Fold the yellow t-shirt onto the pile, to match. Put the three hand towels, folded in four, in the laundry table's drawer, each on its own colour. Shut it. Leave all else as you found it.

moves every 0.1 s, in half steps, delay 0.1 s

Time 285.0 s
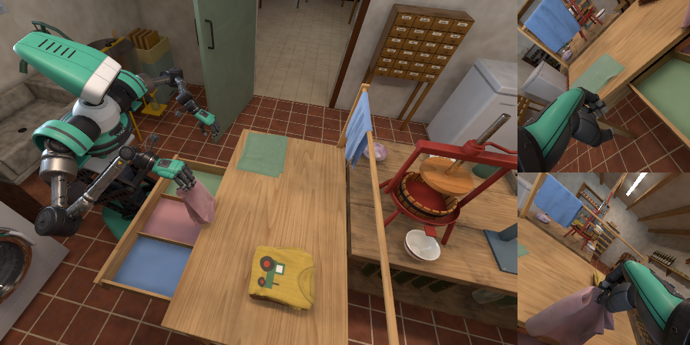C550 R447675383549587489585450482000t516536625i522550626m504550627r488547622l472549609e344686345 L444713492506600498405507530031t515476625i521431626m504430625r487430622l473428609e386682579

hold
hold
hold
hold
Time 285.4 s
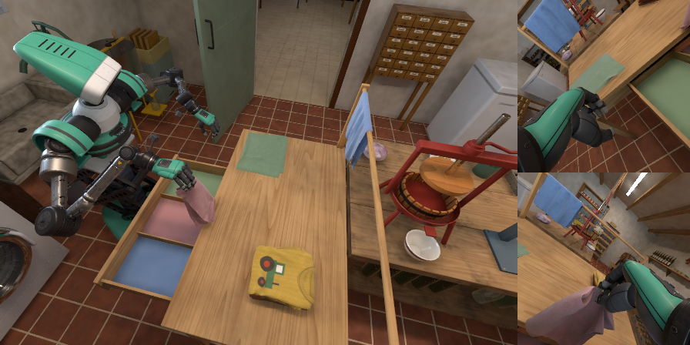C550 R447675383549587489585450482000t516536625i522550626m504550627r488547622l472549609e344686345 L444713492506600498405507530031t515476625i521431626m504430625r487430622l473428609e386682579

hold
R490500500
R481500502
R473502501500500497500
R471502502
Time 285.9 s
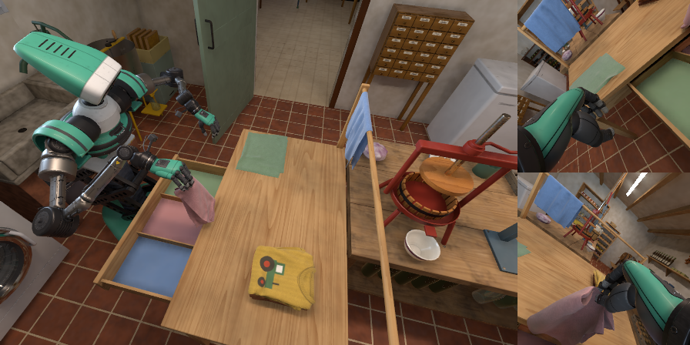C550 R445676384549586489584450482000t516536625i522550626m504550627r488547622l472549609e342686344 L444713492506600498405507530031t515476625i521431626m504430625r487430622l473428609e386682579

R474504503
R483504504
R491512502499500498500
R497520500
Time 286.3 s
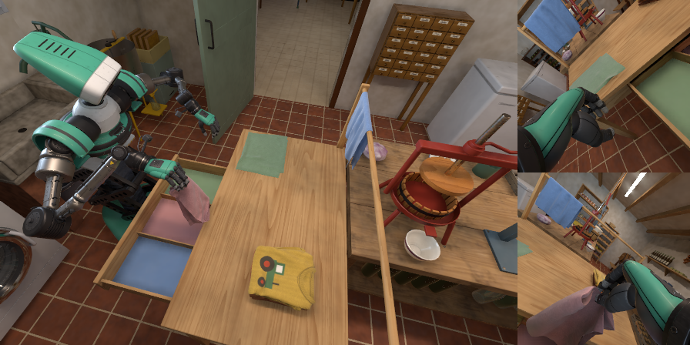C550 R440677384550586489584449482000t516536625i522550626m504550627r488547622l472549609e337685343 L444713492506600498405507530031t515476625i521431626m504430625r487430622l473428609e386682579

R499532498499500496500
R502540499
R503544500
R503544498499500498500
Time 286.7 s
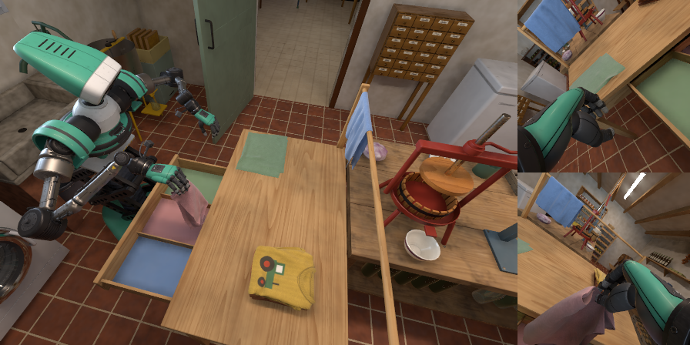C550 R440682384552585489583447482000t516536625i522550626m504550627r488547622l472549609e333685342 L444713492506600498405507530031t515476625i521431626m504430625r487430622l473428609e386682579

R503542498499500496500e479500496
R504542499
R507542499
R509542498
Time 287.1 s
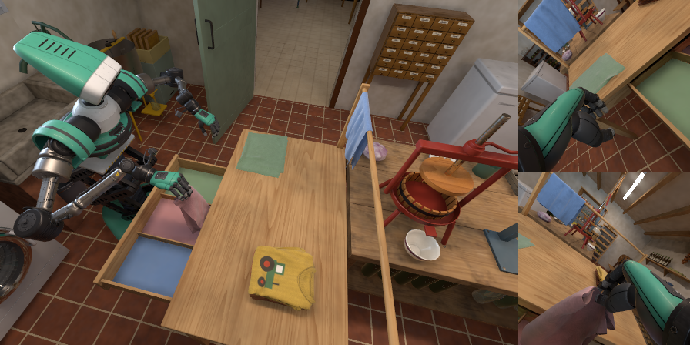C550 R442692384554583489582445482000t516536625i522550626m504550627r488547622l472549609e330686342 L444713492506600498405507530031t515476625i521431626m504430625r487430622l473428609e386682579

R509536498499500498500
R506526498
R503514500
hold
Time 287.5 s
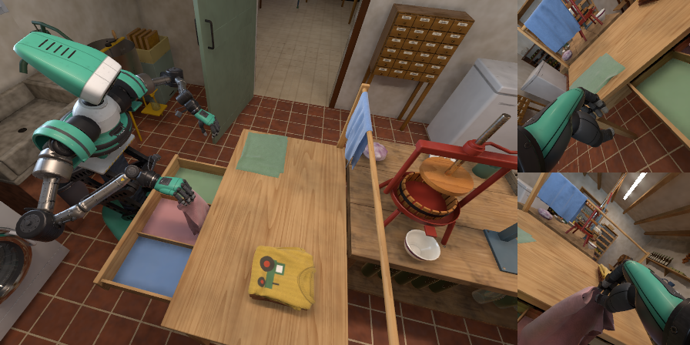C550 R443699383554583488581444482000t516536625i522550626m504550627r488547622l472549609e329689342 L444713492506600498405507530031t515476625i521431626m504430625r487430622l473428609e386682579

hold
hold
hold
hold
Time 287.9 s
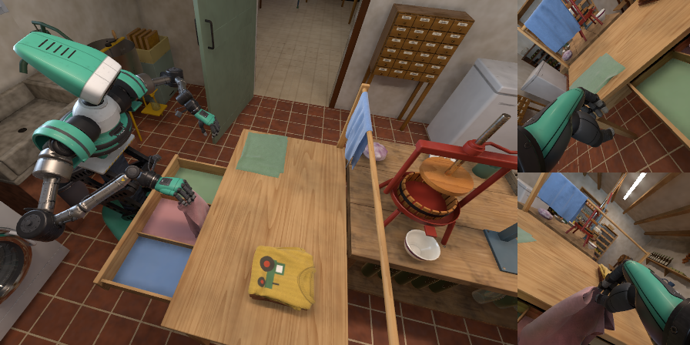C550 R443699383554583488581444483000t516536625i522550626m504550627r488547622l472549609e329689343 L444713492506600498405507530031t515476625i521431626m504430625r487430622l473428609e386682579

hold
hold
hold
hold
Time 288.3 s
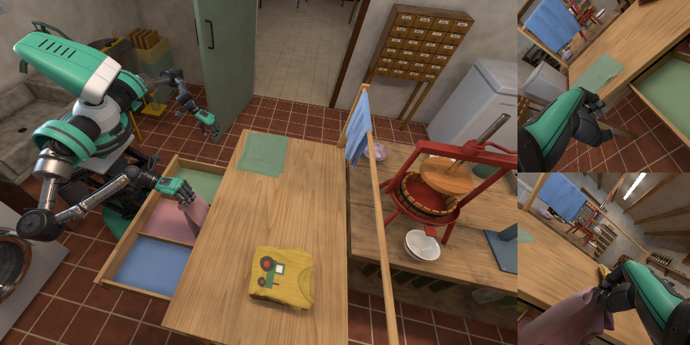C550 R443699383554583488581444483000t516536625i522550626m504550627r488547622l472549609e329689342 L444713492506600498405507530031t515476625i521431626m504430625r487430622l473428609e386682579

hold
hold
hold
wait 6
R491508502
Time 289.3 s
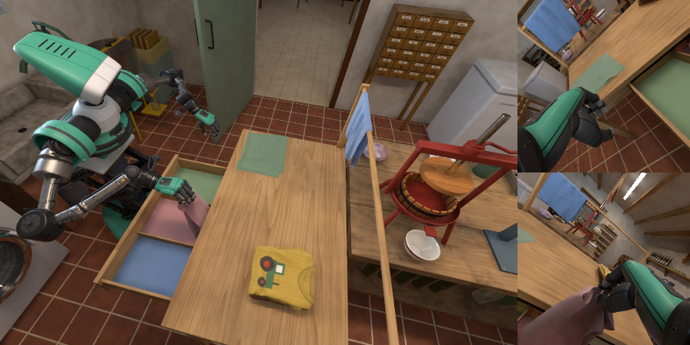C550 R443699383554583488581444483000t516536625i522550626m504550627r488547622l472549609e329689342 L444713492506600498405507530031t515476625i521431626m504430625r487430622l473428609e386682579

R483520504501500502500
R474530506
R469532507501500504500
R467536506
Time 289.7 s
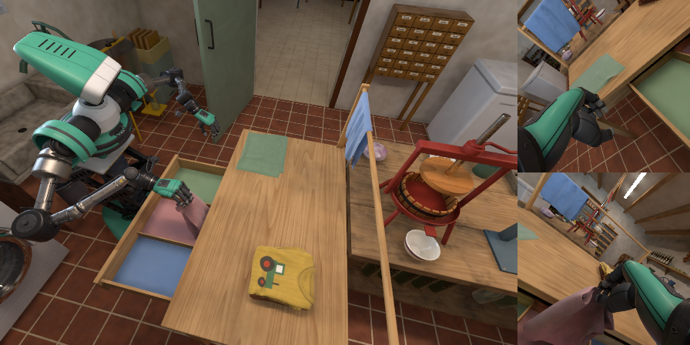C550 R439704384554584489582445482000t516536625i522550626m504550627r488547622l472549609e326688342 L444713492506600498405507530031t515476625i521431626m504430625r487430622l473428609e386682579

R468538505501500504500
R469538507501500507500
R469538507503500510500
R468538508503500513500
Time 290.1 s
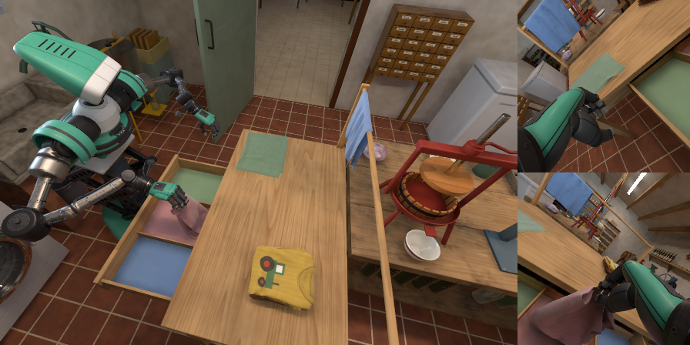C550 R433712385550586489584449482000t516536625i522550626m504550627r488547622l472549609e321686341 L444713492506600498405507530031t515476625i521431626m504430625r487430622l473428609e386682579

R468540508503500513500
R468540508502500512500
R468540508502500512500
R468540508502500512500
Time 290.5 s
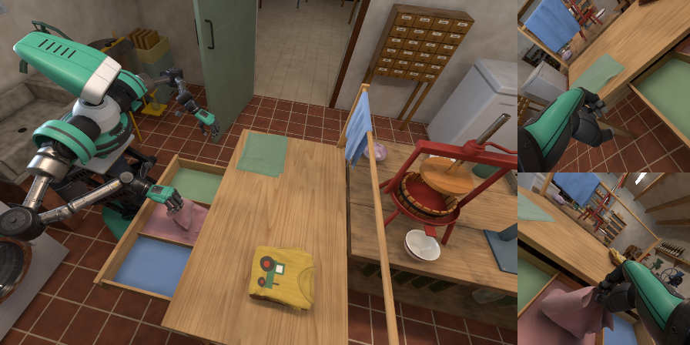C550 R427719387544589491587455481000t516536625i522550626m504550627r488547622l472549609e318683341 L444713492506600498405507530031t515476625i521431626m504430625r487430622l473428609e386682579

R468540508504500512500
R468538505504500512500
R469536507503500513500
R469534509501500514500
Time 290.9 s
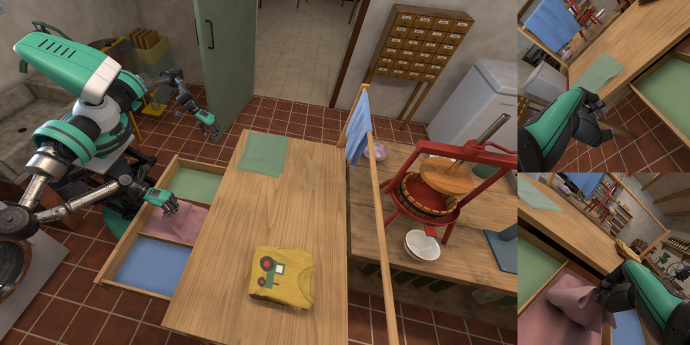C550 R419728388535593493591464480000t516536625i522550626m504550627r488547622l472549609e316681340 L444713492506600498405507530031t515476625i521431626m504430625r487430622l473428609e386682579

R471534508502500516500
R469534507502500516500
R468532505504500517500
R468530505504500517500
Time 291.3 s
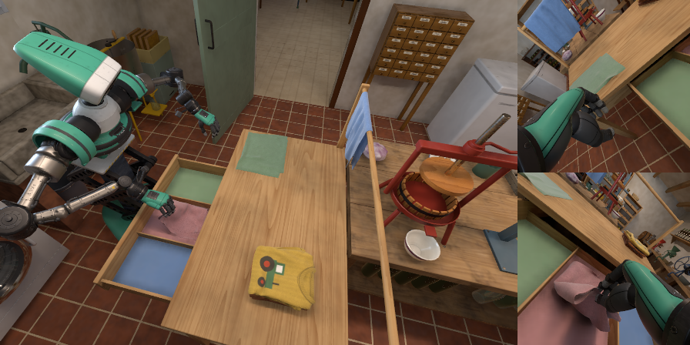C550 R414735390527596494594473480000t516536625i522550626m504550627r488547622l472549609e315681340 L444713492506600498405507530031t515476625i521431626m504430625r487430622l473428609e386682579

R469530507505500516500
R471530508504500515500
R472528507502500516500
R475526504504500517500
